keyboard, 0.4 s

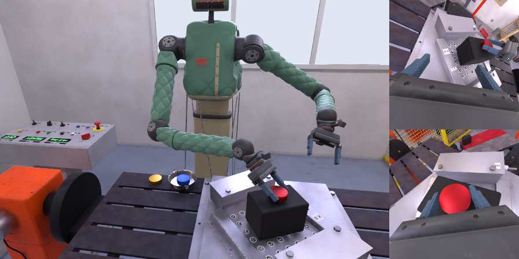R 305 583 724, 59 57 -57, -69 0 -72, 69. L 536 533 891, -32 57 -75, -94 -32 16, 110. Camera 793, -1 41 91, 100 2 0

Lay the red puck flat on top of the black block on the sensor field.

R> a1 f2 w1 z30
